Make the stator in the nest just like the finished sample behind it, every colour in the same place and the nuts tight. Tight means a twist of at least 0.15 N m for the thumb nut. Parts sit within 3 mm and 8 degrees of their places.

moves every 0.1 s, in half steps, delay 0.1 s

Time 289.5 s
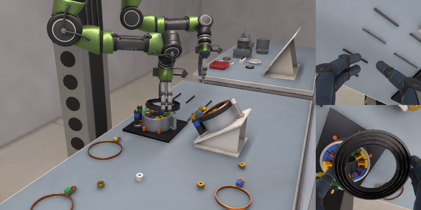C522 R508608519495599489511490401124t500435645i512576645m488576645e430534488 L557603596500600500499500400026t500522646i512479647m488479647e472538601

R476524540515528490500
R486520521
hold
R498508504
hold
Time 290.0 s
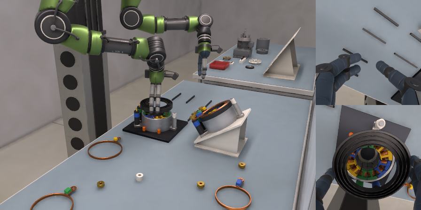C522 R503612529500600499491499400124t500435645i512576645m488576645e425531481 L557603596500600500499500400026t500522646i512479647m488479647e472538601

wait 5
R500498500
hold
hold
R501500502
R502502506
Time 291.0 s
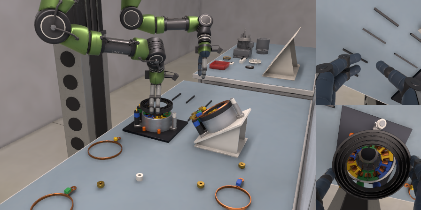C522 R503613529500600500490500400124t500435645i512576645m488576645e424531482 L557603596500600500499500400026t500522646i512479647m488479647e472538601

R502506509500502500500
R502508509
R499510506
R500512503
R497514500
